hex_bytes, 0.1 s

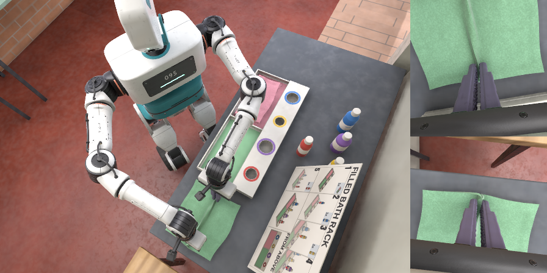R -170 1046 56, -8 99 -13, -83 1 55, 8. L -69 1045 214, -8 99 -12, -83 0 55, 6. Base. Camera 1063, -10 91 41, 99 11 0

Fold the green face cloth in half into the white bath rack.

8187F57097F28027FCF7C83580C7058098057F1F30800800800
